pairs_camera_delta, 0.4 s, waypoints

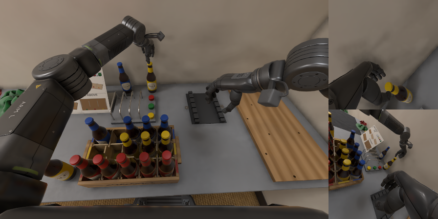R 178 -17 428, -3 59 81, -70 -59 41, 43, tips 15 18 125, 21 76 125, 3 76 125, -13 76 121, -27 79 109. L -78 -281 702, 2 54 84, -20 83 -53, 43, tips 15 -18 124, 21 -76 125, 4 -76 125, -13 -76 122, -28 -78 109. Base. Head 0 52. Camera 1429, 0 -61 -79

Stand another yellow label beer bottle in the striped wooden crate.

R: position x=+0 y=+0 z=+0 rotation rx=+0.1 ry=+0.0 rz=+0.0 grip=-1 thumb thumb_x=+0 thumb_y=+1 thumb_z=+0 index index_x=+0 index_y=+0 index_z=+0 middle middle_x=+0 middle_y=+0 middle_z=+0 ring ring_x=+0 ring_y=+0 ring_z=+0 little little_x=+0 little_y=-1 little_z=+0 | L: position x=-3 y=+23 z=+28 rotation rx=-0.1 ry=-0.1 rz=+0.0 grip=+1 thumb thumb_x=+0 thumb_y=+0 thumb_z=+0 index index_x=+0 index_y=+0 index_z=+0 middle middle_x=+0 middle_y=+0 middle_z=+0 ring ring_x=+0 ring_y=+1 ring_z=+0 little little_x=+1 little_y=+1 little_z=+0 | base forward=+0 left=+0 turn_left=+0.0 | head pan=-0.1 tilt=+0.0
